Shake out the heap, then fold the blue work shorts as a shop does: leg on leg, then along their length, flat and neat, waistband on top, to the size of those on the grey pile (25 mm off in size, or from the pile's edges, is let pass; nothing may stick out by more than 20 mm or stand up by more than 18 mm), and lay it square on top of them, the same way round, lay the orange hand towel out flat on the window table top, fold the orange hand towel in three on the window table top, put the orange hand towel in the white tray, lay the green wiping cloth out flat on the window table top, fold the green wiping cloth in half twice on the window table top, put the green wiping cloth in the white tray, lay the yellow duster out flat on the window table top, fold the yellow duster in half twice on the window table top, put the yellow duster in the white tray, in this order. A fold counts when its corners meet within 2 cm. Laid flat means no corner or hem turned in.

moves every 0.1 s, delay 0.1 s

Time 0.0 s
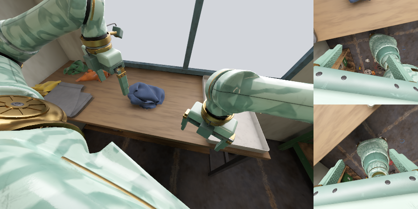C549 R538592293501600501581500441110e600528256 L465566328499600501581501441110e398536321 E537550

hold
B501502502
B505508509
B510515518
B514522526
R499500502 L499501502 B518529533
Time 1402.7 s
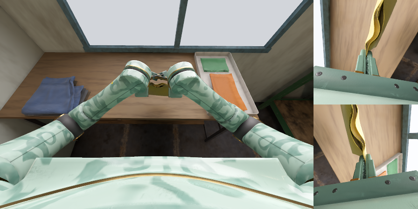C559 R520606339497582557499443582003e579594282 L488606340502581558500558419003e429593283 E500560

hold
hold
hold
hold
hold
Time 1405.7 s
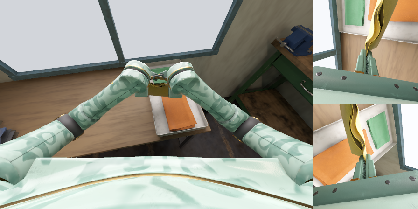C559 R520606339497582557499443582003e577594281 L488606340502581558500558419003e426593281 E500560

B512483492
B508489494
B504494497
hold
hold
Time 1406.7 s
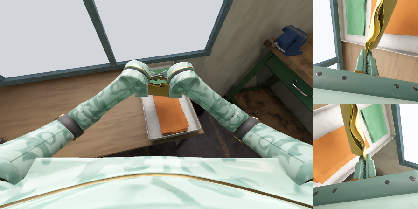C559 R520606339497582557499443582003e579594282 L488606340502581558500558419003e429593283 E500560

hold
hold
hold
R502501506499499500500 L502502505499499500500
R504504514499497500500 L505505511499497500500
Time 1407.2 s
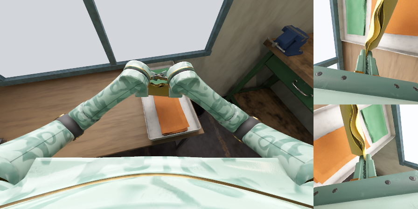C559 R520606340497582557499443582003e579594282 L488606340502581558501558419003e429593283 E500560

R507507523498495500500 L508507518498495500500
R510508529498494500500 L509508522498495500500
R510507531497494500500 L509507524498495499500
R510507532498494500500 L508507524498494499500
R509507531498494501500 L507507524498494500500
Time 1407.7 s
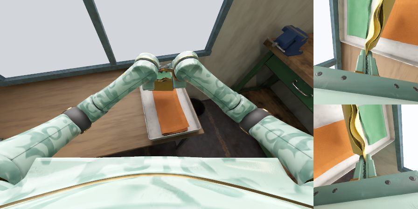C559 R524610354492585553491447584003e584588287 L492610351497584555508555417003e435590288 E500560

R509508531498494501500 L508508524498494500500
R510509529498494500500 L508509523498494499500
R509510525498494500500 L508510520499495499500
R506511515499496500500 L506512512500497500500
R503511506501498500500 L504514503501498500500
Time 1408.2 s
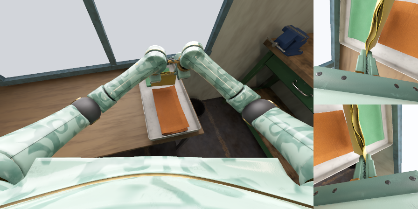C559 R529615369487587548482450585003e585583292 L497615363491586551517551416003e444585294 E500560

R501513498502499501500 L503515497502499500500
R501514495502500501500 L502515495502500500500
R502514493502500500500 L502515492502500500500
R503513491503500500500 L502514490502500500500
R503511488503500501500 L501512487503500501500
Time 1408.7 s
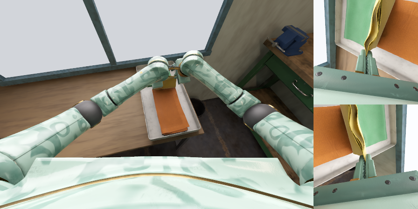C559 R530622368486585551481447583003e587585289 L498624361490584553518554418003e445587292 E500560

R503511485503500501500 L502511485504500501500
R503512484504500501500 L503511484504500501500
R504512484504500501500 L504511485503500501500
R504511485504500501500 L505512485503500501500
R504511485503500501500 L505512485504500501500
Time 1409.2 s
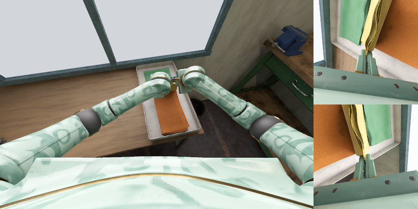C559 R532629360484581557482441579003e592590281 L500630354489580559517560422003e443592287 E500560

R503512485503500500500 L504512485504500500500
R503512485503500500500 L503511485503500500500e497506493
R502512486503500501500 L502511487502500501500
R502512487503500501500 L503510488503500501500
R503512487503500500500 L503510487503500500500
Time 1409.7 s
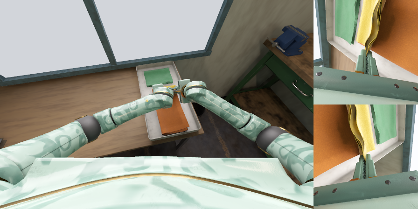C559 R534635352483577561483437576003e597593273 L502636346488576563516565425003e443595283 E500560

R503511486503500500500 L503510486503500500500
R503510485503500501500 L503510486503500501500
R503510486503500501500 L503510486503500501500
R503510487503500501500 L503509487
R501509488503500500500 L502507489502500500500
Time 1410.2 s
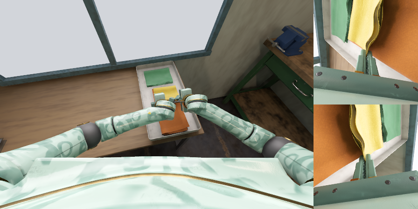C559 R535641345482574565484433572003e600596265 L503642339487573568516569429003e443599278 E500560

R501508490502500500500 L501507491502500501500
R502507492502500500500 L501507492502500501500
R502506494 L501506493502500500500
R501504496501500500500 L500504494
R500502498 L499502497
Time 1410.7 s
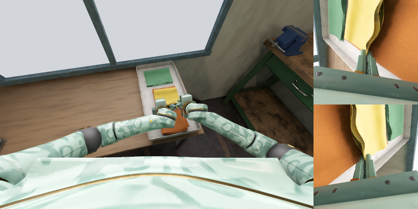C559 R536645341482571568484430570003e602597260 L504645335487570570515571431003e443601274 E500560

hold
hold
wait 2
R500501498499500500500 L500501498499500500500
R500502498498500500509 L500503497498500500500
R500502498497500500500 L500503497498500500500
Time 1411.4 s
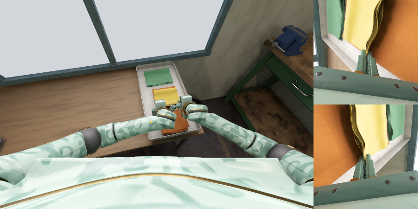C559 R536646340482572567484431570003e602597260 L504646334487571569515571431003e443601274 E500560

R500501499498500499515 L500501499498500499514
R499500500499500499505 L500500500498500499505
R499498501499500500492 L500499501499500500494
L500498501
R500498502499500500506 L500497501499500500503
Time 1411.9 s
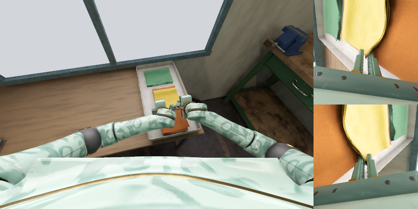C559 R536646340483574565484433572011e601597261 L504647334487573567515568429011e443601274 E500560

R501498502 L498497501
R503498502 L495498501
R506499501499500500500 L493500500499500500500e492498503
R508499502 L492500499
R509499503499500499500 L491499500499500500500
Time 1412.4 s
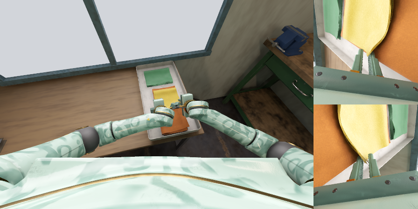C559 R538646341483575564484434573014e602596262 L502646334488574566516567428014e441601275 E500560

R509499503498500499504 L491500499499500500503
R509499503 L491500498499500499500
R508498503499500500503 L490498498498500499504
R506495501498500500500 L491494499498500500500
R504491500497500499505 L494490499498500500505
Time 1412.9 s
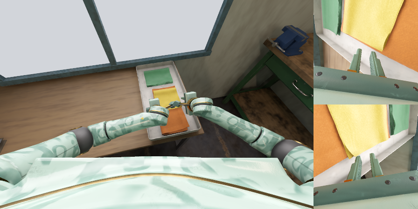C559 R542645343483577562483436575021e605594263 L497645333488576564516565426021e436601274 E500560

R503488501497500499500 L496488499497499499500
R503486501497500499504 L497486499496499499504
R503486501497500499500 L498486499496500500500
R503488500497500500500 L499488499497500500500
R501492499498500500500 L499492500
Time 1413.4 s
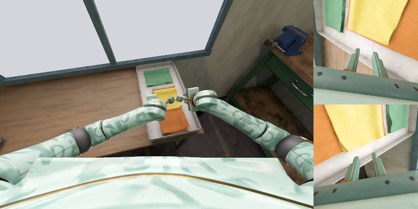C559 R544639343484580557482441578030e607591265 L495639333489580559517560422030e435601274 E500560

R500497499
hold
hold
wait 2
R499499496499500500511 L499495495499500500511
R498498491499500500530 L498491489498500499530
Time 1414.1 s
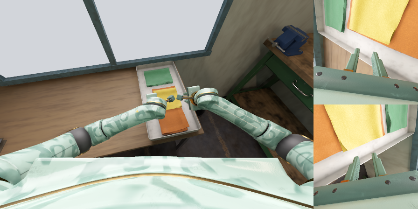C559 R544637343484581556482442579032e607591266 L495637333489580559517560422035e435601274 E500560

R498496487498500499500 L498487484497500499500
R497495484498500499518 L498485481496500499518e502505490
R497495484498500500500 L498484478495500499500
R497496486498500500512 L497484478496500499512
R497496488 L496485481497500500500
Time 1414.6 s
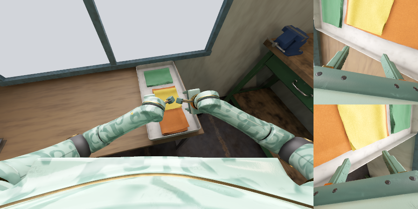C559 R543635336485583554482444581089e608591264 L494630323491584553518554418089e435604268 E500560

R497497490498500500500 L497488486497500500500
L499493493
R500499499
hold
hold
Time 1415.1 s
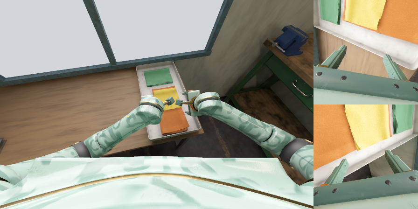C559 R542634332485584552482446582090e609591263 L493626318491586550518551416090e438607263 E500560

R500498496502500500500 L493497498
R501497491505500500500 L485495498499500500503
R502495486507500501500 L478494497
R502493483508500502500 L475493497e483500494
R502493483508500502500 L473491498
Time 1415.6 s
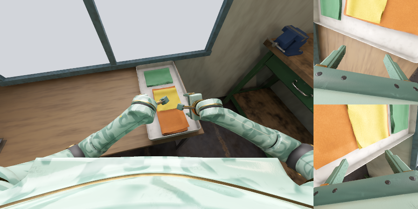C559 R543633328484580558482440578090e611591259 L486624318492586550518550416093e435607260 E500560

R503494483508500502500 L472491499499499500504
R503493483508500502500 L471491499
R502492483509500502500 L471491499499500500500e481497494
R502492483509500501500 L472491499
R502493483508500501500 L474491499499500500503
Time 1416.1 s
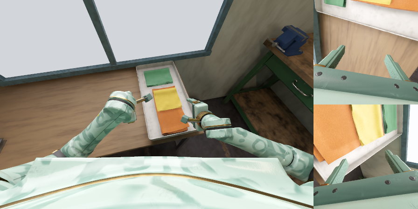C559 R544629319481569570485428568090e617589249 L471619317492587548519549415097e424606257 E500560

R502494486507500502500 L478493500
R501496490505500501500 L483494500
R500498494503500500500 L491497500
L497499500
hold
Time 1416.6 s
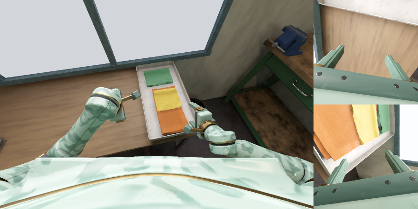C559 R545627314480562576486422561090e620588241 L462616317492588548519548414100e417605254 E500560

hold
R499500500498503501503
R498500499496506503497
R497501498495509504500
R497502498493512504500
R497503497492514504500
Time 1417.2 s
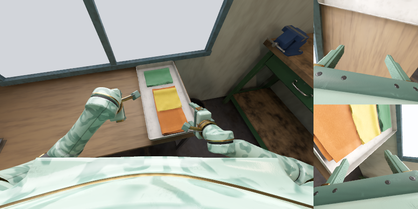C559 R544627313484565574494424565087e616591240 L462616317492588548519548415100e417605254 E500560

R496502498492515505496
R495502498492514505500
R495502498492514505500
R495502497492514505500
R495502497491514505495
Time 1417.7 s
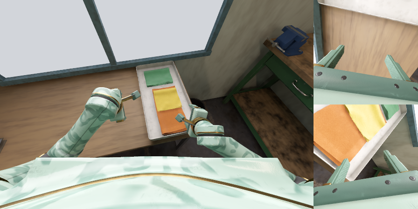C559 R542629312496575566519435574083e602601238 L462616317492587548519548415100e417605254 E500560

R495502497492514504500e466515497
R494502497492514504500
R494501497492514505500
R494501496492514505496
R495501496492514505500
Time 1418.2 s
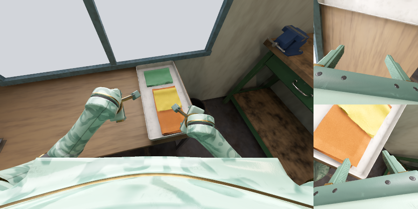C559 R539630310504584554543450575078e584609235 L462616317492588548519548415100e418605254 E500560

R496501497492514505500
R495501497492514505500
R494501497492513504500e463501499
R496501498495509502500e483500505
R499500500498503501503e505500509
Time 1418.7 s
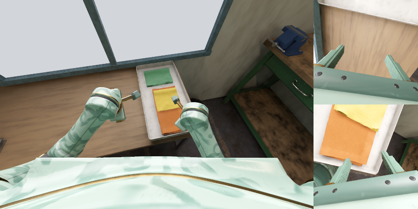C559 R536630308508592538566466567074e563612232 L462616317492588548519548415100e418605254 E500560

R500500500499502501496e507501507
R498501498496507502500
R496502497494510503500
R496501498496507502500e488499501
R499500499499502501500e507500507
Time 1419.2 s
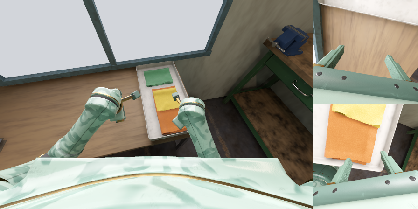C559 R535631308509595531574473561070e559612234 L462616317492587548519548415100e418605254 E500560

R500501499499503501500e507501506
R498505498495508503503
R495506498494509504500e492499505
R497503498497505502496e513500512
Re529500518
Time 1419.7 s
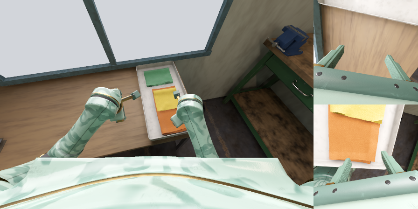C559 R533633307508597524581480554073e558612237 L462616317492587548519548415100e418605254 E500560

R501500500e533498521
Re534495524
Re535493526
Re536489529
Re536485533
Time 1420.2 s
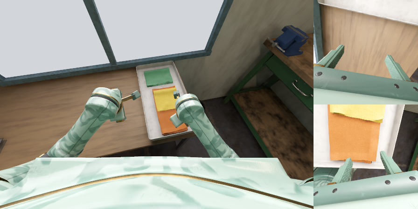C559 R533633307508597524582480553068e574610248 L462616317492587548519548415100e418605254 E500560

Re535481536
Re533477537
Re529473537
R500500499499500501500e525471536
Re521469536
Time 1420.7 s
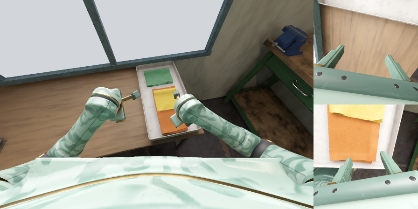C559 R533633307508597524582479553068e592600267 L462616317492587548519548415100e417605254 E500560

R499500500499501501503e516469533
R497504499496506503500e508478524
R495509497493511505492
R493511496491513505500
R492511496491513505491
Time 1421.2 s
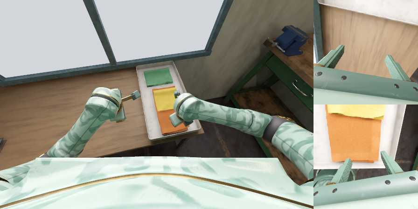C559 R532635306507598519587485546070e598588280 L462616317492587548519548415100e418605254 E500560

R492511497492514506500
R492511497493513506500
R494509497494511504500
R497506498495508503500
hold
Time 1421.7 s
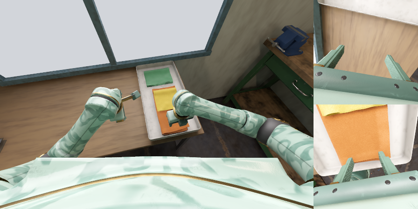C559 R528641305501600503597499526061e595590279 L462616317492587548519548415100e418605254 E500560

R500500500499501501503
R500500499500500500500
R500500499500500500496
hold
hold
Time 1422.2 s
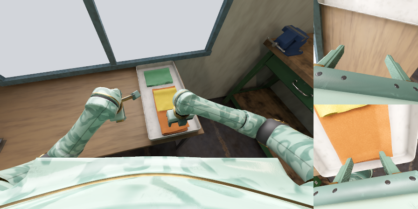C559 R528642304499600501598501522063e595591279 L462616317492587548519548415100e418605254 E500560

hold
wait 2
R500501500
R500503500
R500506500
R501508500
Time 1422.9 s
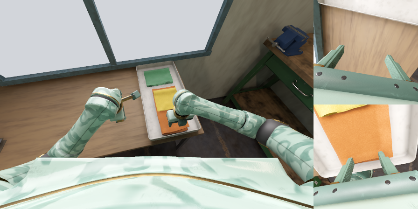C559 R528643304499600501598501522060e595591278 L462616317492587548519548415100e418605254 E500560

R501508500
R502507500
R501507501
R501508501
R501506500
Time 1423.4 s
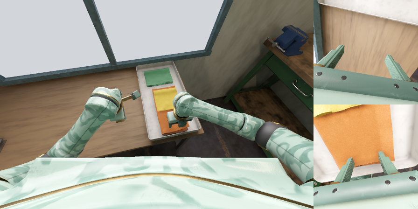C559 R528647305499600500598501522060e595592277 L462616317492587548519548415100e418605254 E500560

R501504499
hold
R501500500
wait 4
R500500500
hold
hold
hold
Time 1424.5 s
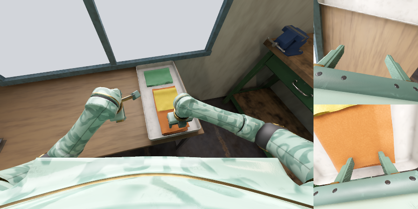C559 R529649305499600501598501522060e595593276 L462616317492587548519548415100e418605254 E500560

R500501500
hold
R500501500
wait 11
R499501499
hold
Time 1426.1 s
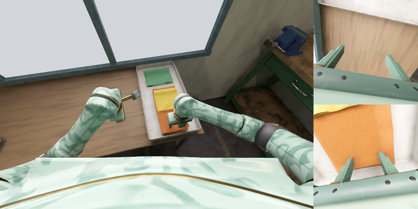C559 R529649305499600501598501522060e595593276 L462616317492587548519548415100e418605254 E500560

R498500499
R498499498
R498500497
R498500497
R498500497
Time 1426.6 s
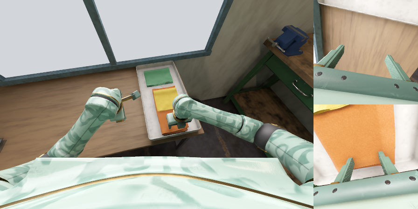C559 R528650304499600501598501522060e594593276 L462616317492587548519548415100e418605254 E500560

R499499497
R499499497
hold
hold
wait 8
R500500500501500499500
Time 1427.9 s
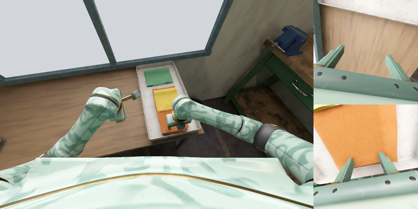C559 R527649303499600501598501522060e594593275 L462616317492587548519548415100e418605254 E500560

R500501500
R499501500500500499500
R500501499500500498500
R500501499
R499501499
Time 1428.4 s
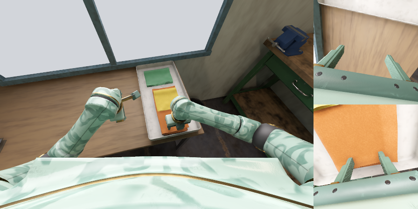C559 R527650303501600501598498522060e593594276 L462616317492588548519548415100e418605254 E500560

R499501498
R499501498
R499500497
R499500497
R499500498
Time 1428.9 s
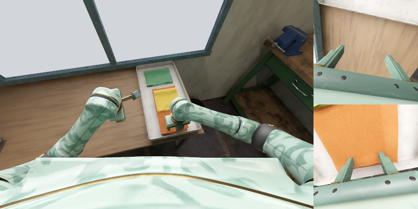C559 R527650302502600501598498522060e593594275 L462616317492588548519548415100e418605254 E500560

hold
R500500499
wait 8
R500499499
hold
R499499498
R499499497
R500499497
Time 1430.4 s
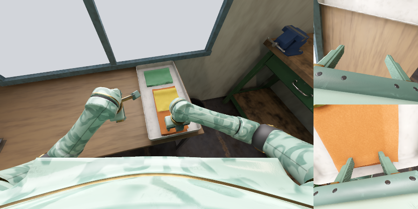C559 R526650301502600502598498522060e593594275 L462616317492587548519548415100e418605254 E500560

R501500497
R501500497
R501500498
R501500498
hold
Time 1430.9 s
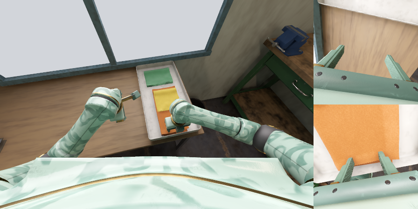C559 R527650300502600501598498522060e593594275 L462616317492587548519548415100e418605254 E500560

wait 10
R500500499
hold
hold
R500501500
hold
hold
hold
hold
hold
R500500499
hold
R500500498
